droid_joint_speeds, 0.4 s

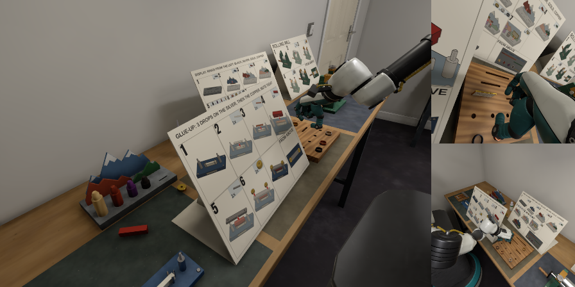R joints -36 112 128 26 -49 106, 442 -371 971, 2 -5 -100, 94 -34 4, 24, tips 16 19 106, 16 73 108, 7 43 74, -10 40 66, -21 39 59. Torso joints 361. Base. Camera 122 333 1345, 64 -57 -52, -69 -73 -4

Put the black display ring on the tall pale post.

[-0.17, -0.43, 0.26, -0.27, -0.44, 0.16, 0.77, 0.000, 0.003, -0.001, 0.001, -0.012, -0.003, 0.000, 0.000, -0.003, 0.000, 0.000, -0.003, -0.001, 0.000, -0.001, 0.000, 0.000, 0.000, 0.000]
